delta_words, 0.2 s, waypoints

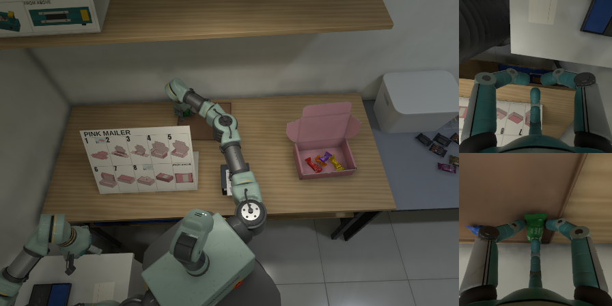R -260 1165 926, -1 95 30, -88 -15 46, 39, tips 0 -29 148, 25 14 148, -22 13 147. L -519 1031 233, 0 100 0, -76 0 -64, 21, tips 0 18 132, 16 -10 133, -16 -9 133. Base. Camera 1192, -3 86 50, 100 4 0

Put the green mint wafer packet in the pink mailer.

R left 1 down 1 away 1 tipaway 0 close 24t500514499i488493499m510494499 L right 0 close 1t500499500i500500500m499500500 B500500500
